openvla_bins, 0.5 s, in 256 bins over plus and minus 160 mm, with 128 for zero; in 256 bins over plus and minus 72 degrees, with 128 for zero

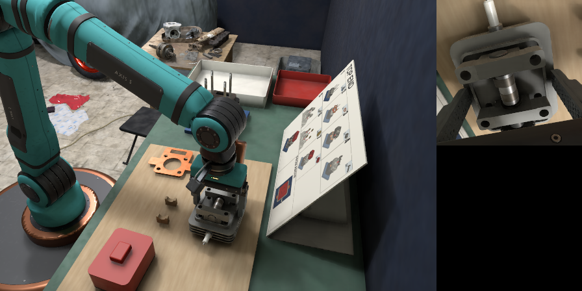R 1 134 781, 0 77 63, -94 -21 25, 96. Camera 1442, 0 -77 -63

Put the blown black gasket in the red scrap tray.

130 68 104 128 128 128 111
